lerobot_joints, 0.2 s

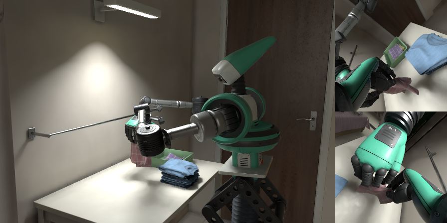R joints 87 24 -79 73 107 -66 -43, 541 23 1022, 0 3 -100, 5 100 3, 0, tips 15 36 125, 21 51 126, 4 50 126, -13 47 122, -28 49 109. L joints 74 44 -68 108 -88 63 140, 461 25 1023, 22 -6 -97, 6 100 -5, 0, tips 13 -37 125, 21 -54 126, 4 -50 127, -12 -47 121, -27 -49 109. Torso joints 294. Base. Camera -242 1321 1414, 42 -90 -15, -91 -42 1
{"right_j1.pos": 87.4, "right_j2.pos": 23.7, "right_j3.pos": -79.4, "right_j4.pos": 72.8, "right_j5.pos": 106.9, "right_j6.pos": -65.8, "right_j7.pos": -43.1, "right_grip.pos": 0, "right_thumb_x.pos": 14.5, "right_thumb_y.pos": 35.6, "right_thumb_z.pos": 124.7, "right_index_x.pos": 20.8, "right_index_y.pos": 51.4, "right_index_z.pos": 125.7, "right_middle_x.pos": 4.0, "right_middle_y.pos": 50.2, "right_middle_z.pos": 125.7, "right_ring_x.pos": -12.6, "right_ring_y.pos": 46.9, "right_ring_z.pos": 121.8, "right_little_x.pos": -27.7, "right_little_y.pos": 48.9, "right_little_z.pos": 109.1, "left_j1.pos": 74.5, "left_j2.pos": 43.9, "left_j3.pos": -67.6, "left_j4.pos": 107.7, "left_j5.pos": -88.0, "left_j6.pos": 62.5, "left_j7.pos": 140.5, "left_grip.pos": 0, "left_thumb_x.pos": 13.4, "left_thumb_y.pos": -36.8, "left_thumb_z.pos": 124.9, "left_index_x.pos": 21.2, "left_index_y.pos": -53.9, "left_index_z.pos": 125.6, "left_middle_x.pos": 3.8, "left_middle_y.pos": -50.2, "left_middle_z.pos": 126.8, "left_ring_x.pos": -12.5, "left_ring_y.pos": -46.8, "left_ring_z.pos": 121.4, "left_little_x.pos": -27.3, "left_little_y.pos": -49.0, "left_little_z.pos": 109.4, "t1.pos": 294.4, "forward.pos": 0.0, "left.pos": 0.0, "turn_left.pos": 0.0}

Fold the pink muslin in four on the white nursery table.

{"right_j1.pos": 87.6, "right_j2.pos": 18.8, "right_j3.pos": -79.6, "right_j4.pos": 70.3, "right_j5.pos": 105.1, "right_j6.pos": -64.6, "right_j7.pos": -40.8, "right_grip.pos": 0, "right_thumb_x.pos": 17.3, "right_thumb_y.pos": 55.0, "right_thumb_z.pos": 118.1, "right_index_x.pos": 20.0, "right_index_y.pos": 41.2, "right_index_z.pos": 121.4, "right_middle_x.pos": 4.5, "right_middle_y.pos": 45.0, "right_middle_z.pos": 123.0, "right_ring_x.pos": -12.6, "right_ring_y.pos": 47.5, "right_ring_z.pos": 121.8, "right_little_x.pos": -27.7, "right_little_y.pos": 49.1, "right_little_z.pos": 109.1, "left_j1.pos": 73.0, "left_j2.pos": 49.3, "left_j3.pos": -65.7, "left_j4.pos": 109.2, "left_j5.pos": -84.6, "left_j6.pos": 63.4, "left_j7.pos": 136.2, "left_grip.pos": 0, "left_thumb_x.pos": 16.5, "left_thumb_y.pos": -56.0, "left_thumb_z.pos": 118.1, "left_index_x.pos": 20.2, "left_index_y.pos": -44.4, "left_index_z.pos": 121.7, "left_middle_x.pos": 4.0, "left_middle_y.pos": -42.2, "left_middle_z.pos": 122.6, "left_ring_x.pos": -12.4, "left_ring_y.pos": -47.6, "left_ring_z.pos": 121.5, "left_little_x.pos": -27.2, "left_little_y.pos": -49.1, "left_little_z.pos": 109.3, "t1.pos": 294.5, "forward.pos": -0.1, "left.pos": 0.0, "turn_left.pos": 0.0}
